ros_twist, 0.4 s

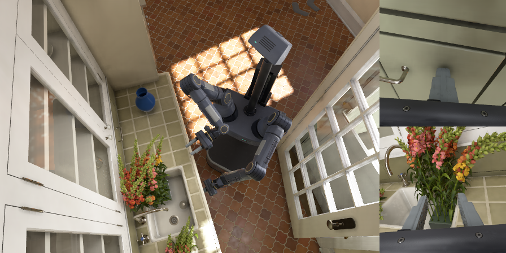R 486 -183 1140, 87 -47 -18, -49 -86 -12, 46. L 612 -59 701, 72 -54 -42, -60 -80 0, 0. Camera 869 99 2443, -35 -25 -90, -50 87 -4

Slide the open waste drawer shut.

right_twist: {linear: {x: -0.003, y: -0.129, z: 0.051}, angular: {x: 1.07, y: -0.70, z: -0.48}}
right_gripper: {position: 0.046}
left_twist: {linear: {x: 0.001, y: -0.001, z: 0.000}, angular: {x: 0.00, y: 0.00, z: 0.00}}
left_gripper: {position: 0.000}
